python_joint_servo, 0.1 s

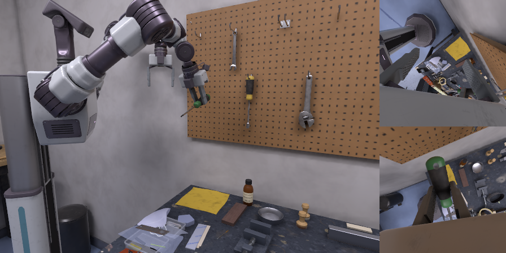R joints 129 23 -102 98 -69 17 -48, 571 -58 455, 37 23 -90, 61 -79 5, 32. L joints 156 21 -126 96 -80 61 52, 431 165 541, -3 -4 -100, 99 -16 -3, 104. Torso joints 757. Camera 285 -972 521, 25 95 -17, 97 -25 -1
right.servo_j([2.243, 0.408, -1.781, 1.712, -1.210, 0.298, -0.845])
right.gripper.move(0.032)
left.servo_j([2.716, 0.362, -2.194, 1.682, -1.394, 1.057, 0.910])
left.gripper.move(0.104)
torso.move(0.757)

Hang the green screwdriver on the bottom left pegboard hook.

right.servo_j([2.344, 0.361, -1.767, 1.605, -1.225, 0.403, -0.913])
right.gripper.move(0.000)
left.servo_j([2.718, 0.361, -2.196, 1.680, -1.395, 1.059, 0.907])
